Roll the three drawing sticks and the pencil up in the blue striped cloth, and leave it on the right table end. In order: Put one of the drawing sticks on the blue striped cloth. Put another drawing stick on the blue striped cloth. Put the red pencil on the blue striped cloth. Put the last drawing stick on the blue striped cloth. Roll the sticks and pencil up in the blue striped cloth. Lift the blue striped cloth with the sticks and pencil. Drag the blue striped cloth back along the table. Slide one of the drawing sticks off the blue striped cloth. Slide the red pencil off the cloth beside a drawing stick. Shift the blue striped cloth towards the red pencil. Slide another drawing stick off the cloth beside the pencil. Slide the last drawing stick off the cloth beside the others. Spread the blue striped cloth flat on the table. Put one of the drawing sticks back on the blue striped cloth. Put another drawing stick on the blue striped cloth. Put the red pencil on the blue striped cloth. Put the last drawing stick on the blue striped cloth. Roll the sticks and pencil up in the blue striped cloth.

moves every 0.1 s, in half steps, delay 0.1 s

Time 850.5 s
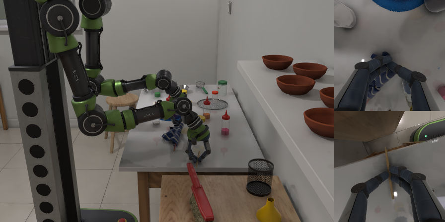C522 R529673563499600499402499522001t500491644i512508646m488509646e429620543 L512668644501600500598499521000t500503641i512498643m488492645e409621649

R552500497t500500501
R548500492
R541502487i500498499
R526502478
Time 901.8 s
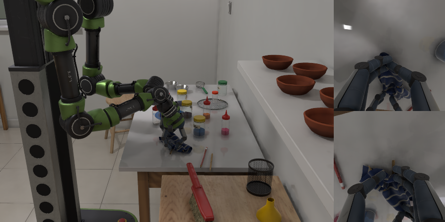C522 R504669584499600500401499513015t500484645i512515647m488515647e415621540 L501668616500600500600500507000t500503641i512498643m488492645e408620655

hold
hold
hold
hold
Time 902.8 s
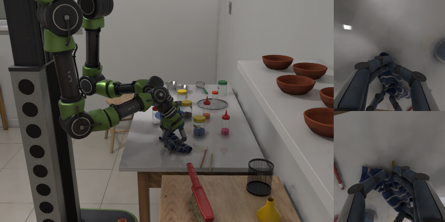C522 R504670584499600500401499513015t500484645i512515647m488515647e415621540 L501668616500600500600500507000t500503641i512498643m488492645e408620655

R488498492499508498500
R487500490500510497500
R487500490502510499500
R488500492500508500500
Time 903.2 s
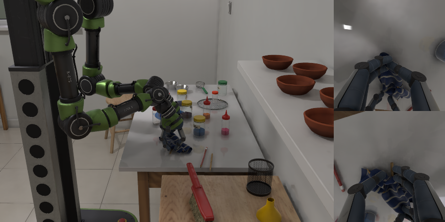C522 R503670583500600500401500517015t500484645i512515647m488515647e414621539 L501668616500600500600500507000t500503641i512498643m488492645e408620655

hold
hold
hold
hold
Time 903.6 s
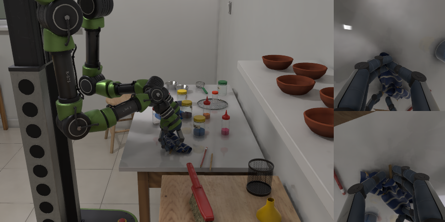C522 R502670582500600500402500520015t500484645i512515647m488515647e413621538 L501668616500600500600500507000t500503641i512498643m488492645e408620655

R497502500
R497506500
R497510500
R499510498
R500510500
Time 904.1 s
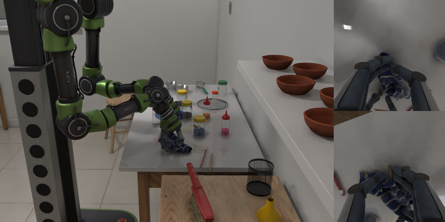C522 R501671582500600500402500520015t500484645i512515647m488515647e413621538 L501668616500600500600500507000t500503641i512498643m488492645e408620655

R500510500
R498508501
R497508500
R497506500
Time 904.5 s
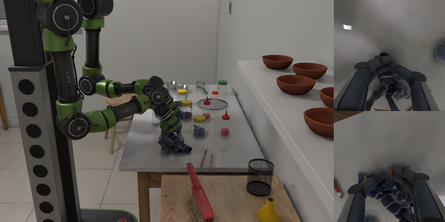C522 R502673582500600500402500520015t500484645i512515647m488515647e413621538 L501668616500600500600500507000t500503641i512498643m488492645e408620655

R499498498
hold
Ri500501500
hold
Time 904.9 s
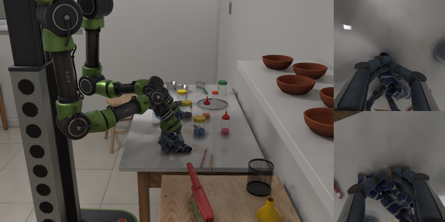C522 R502673582500600500402500520014t500484645i512515647m488515647e413621538 L501668616500600500600500507000t500503641i512498643m488492645e408620655

hold
hold
Rt500502501i500496500m500496500
Rt500504501i500495500m500495500
Rt500505500i500495500m500495500
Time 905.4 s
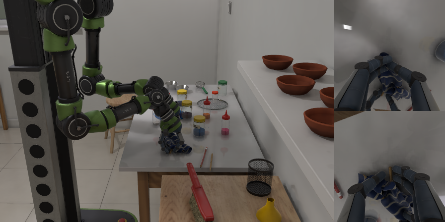C522 R502673582500600500402500520014t500484645i512515647m488514647e413621538 L501668616500600500600500507000t500503641i512498643m488492645e408620655

Rt500503499i500498499m500497499
R497502500t500507497i500495498m500494498
R497506500t500501500i500499500m500499500
R498508501t500499500i500501500
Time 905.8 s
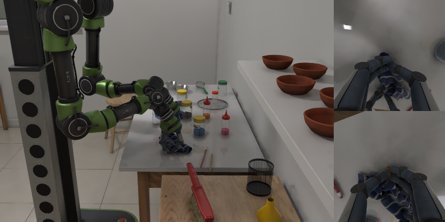C522 R502673582500600500402500520004t500489645i512510646m488509646e413621538 L501668616500600500600500507000t500503641i512498643m488492645e408620655

R498510501t500501500i500499500m500498500
Rt500504499i500497499m500497499
Rt500504499
R499508498
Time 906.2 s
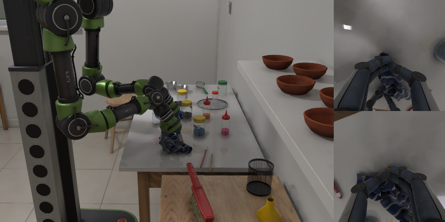C522 R502673582500600500402500520001t500490644i512509646m488508646e413621538 L501668616500600500600500507000t500503641i512498643m488492645e408620655

hold
hold
hold
Rt500502499
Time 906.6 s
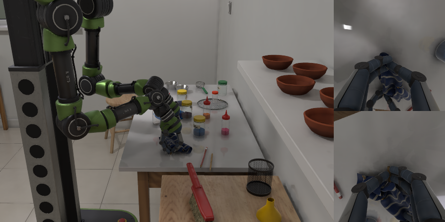C522 R502673582500600500402500520000t500491644i512509646m488508646e413621538 L501668616500600500600500507000t500503641i512498643m488492645e408620655

Ri500498500
hold
L500500503
Rt500503499i500498499 L499500506
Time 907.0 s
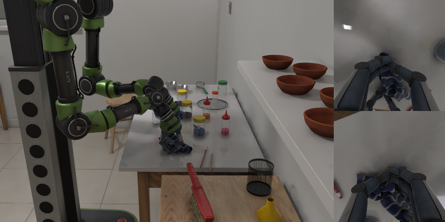C522 R502673582500600500402500520000t500491644i512509646m488508646e413621538 L501668616500600500600500507000t500503641i512498643m488492645e408620655

L501500507
L502500509
L502500512500498500500
L503500513
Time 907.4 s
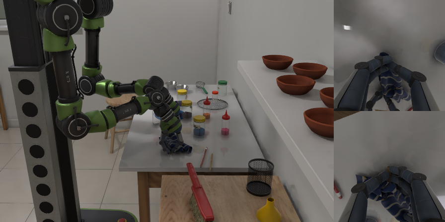C522 R502673582500600500402500520000t500491644i512509645m488508646e413621538 L501668617500600500600500507000t500503641i512498643m488492645e407620655

L503500513
L504502515
L504502515
L504502515500498500500
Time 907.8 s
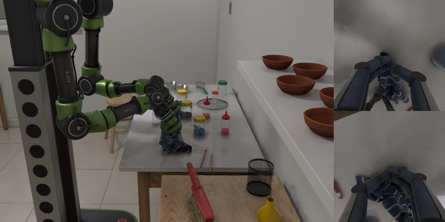C522 R502673582500600500402500520000t500491644i512509645m488508646e413621538 L502669619500600500600500508000t500503641i512498643m488492645e407620654

L503500513
L501500514
L501500514
L501500514
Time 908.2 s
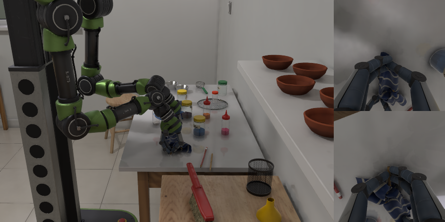C522 R502673582500600500402500520000t500491644i512509645m488508646e413621538 L503669622500600500600500509000t500503641i512498643m488492645e406620654

L503500513500498500500
L503500513
L503500513
L503500516502498499500
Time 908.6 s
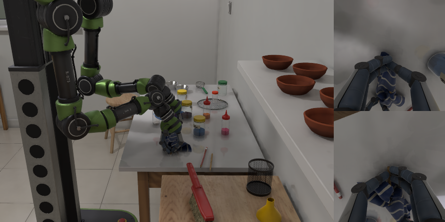C522 R502673582500600500402500520000t500491644i512509645m488508646e413621538 L503669624500600500600500510000t500503641i512498643m488493645e406620654

L501500514
L501500514500496500500
L501500514
L501498514
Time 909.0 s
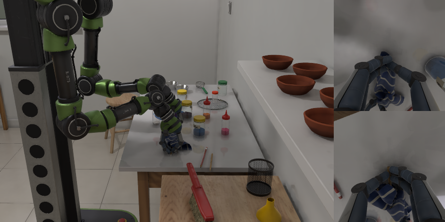C522 R502673582500600500402500520000t500491644i512508645m488508646e413621538 L504669627500600500599500511000t500503641i512498643m488493645e405620653

L501498514500498500500
L501498514
L501498514502498499500
L503498516502496499500
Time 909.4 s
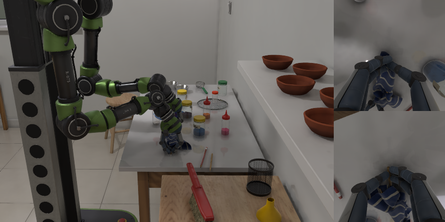C522 R502673582500600500402500520000t500491644i512508645m488508646e413621538 L504669629500600500599500512000t500503641i512498643m488493645e405620653

L503498516
L504498515
L503498513500498500500t500487494
L503498513
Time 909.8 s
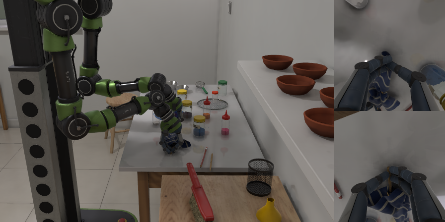C522 R502673582500600500402500520000t500491644i512508645m488508645e413621538 L505669632501600500599499514000t500503641i512498643m488493645e404620652

L501498514500498500500
L502498512500498500500t500487493i500509496m500515493
L502498512500496500500
L503500513
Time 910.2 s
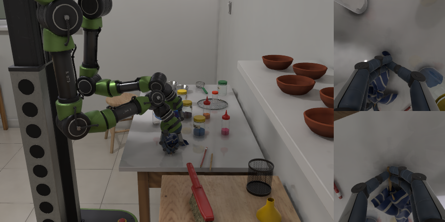C522 R502673582500600500402500520000t500491644i512508645m488508645e413621538 L505669634500600500599499515000t500502641i512497643m488493645e404620652

L501500514
L501500514500498500500
L501498514
L503498516500496500500
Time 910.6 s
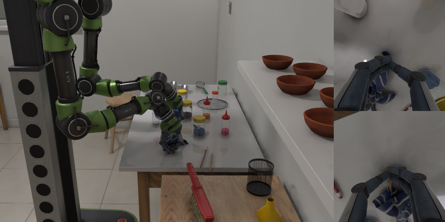C522 R502673582500600500402500520000t500491644i512508645m488508645e413621538 L506669636500600500599500517000t500502641i512497643m488493645e404620651

L503498516
L501498514
L501498514500498500500
L503498513
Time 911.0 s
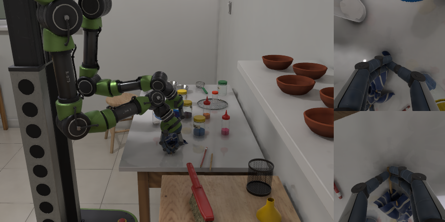C522 R502673582500600500402500520000t500491644i512508645m488508645e413621538 L506669639500600500598500518000t500502641i512497643m488493645e404620651

L503498513500496500500
L503498513
L501498514
L503500516502498499500
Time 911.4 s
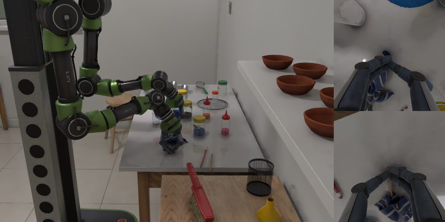C522 R502673582500600500402500520000t500491644i512508645m488508645e413621538 L507668641500600500598500520000t500502641i512497643m488493645e405620650

L503500516
L501500514500496500500
L501498514
L503498513
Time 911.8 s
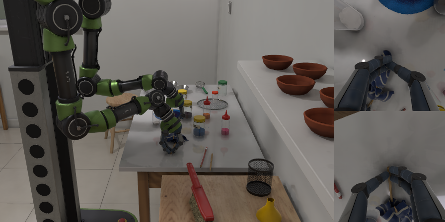C522 R502673582500600500402500520000t500491644i512508645m488508645e413621538 L507669644500600500598500521000t500502641i512497643m488493645e405620650

L503498513500498500500
L503498510
hold
L501498504
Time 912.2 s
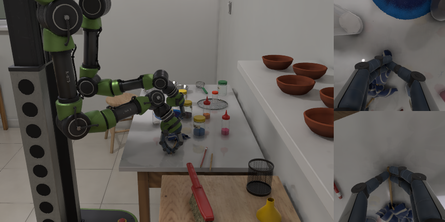C522 R502673582500600500402500520000t500491644i512508645m488508645e413621538 L508668646500600500597500523000t500502641i512497643m488493645e405620649

hold
hold
hold
hold
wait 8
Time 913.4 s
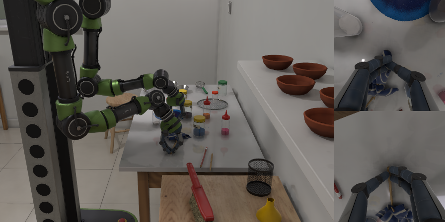C522 R502673582500600500402500520000t500491644i512508645m488508645e413621538 L508668647500600500597500523000t500502641i512497643m488493645e405620649

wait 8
R499500498500500500500i500499500
Rt500501500m500499500
Rt500499500i500501500m500501500
Rt500498500i500502500m500502500
Rt500497500i500503500m500503500
Rt500497500i500503500m500503500
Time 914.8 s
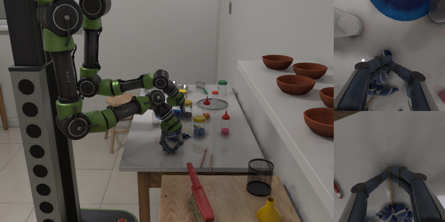C522 R502673582500600500402500520002t500490644i512509645m488509646e413621538 L508668647500600500597500523000t500502641i512497643m488493645e405620649

hold
Rt500498500m500503500
Rt500498500
R497498500
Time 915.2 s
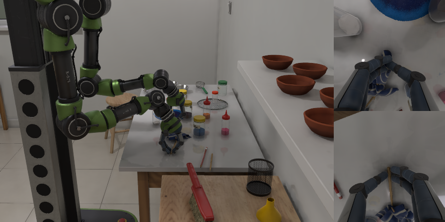C522 R502673582500600500402500520006t500488644i512511645m488511645e413621538 L508668647500600500597500523000t500502641i512497643m488493645e405620649

R497494500
hold
R497494500t500499501i500502501m500501501
Rt500498501m500502501
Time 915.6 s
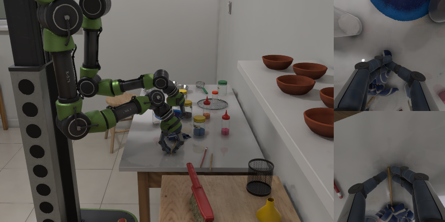C522 R502673582500600500402500520009t500487644i512512645m488512645e413621538 L508668647500600500597500523000t500502641i512497643m488493645e405620649

Rt500498501i500502501
Ri500502501
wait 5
R500496503
R502494506
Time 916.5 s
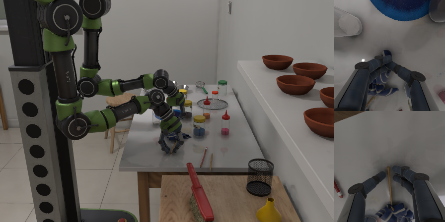C522 R502673582500600500402500520013t500485645i512514647m488514646e413621538 L508668647500600500597500523000t500502641i512497643m488493645e405620649

R503488513
R505486519
R507488528
R510492531500502500500
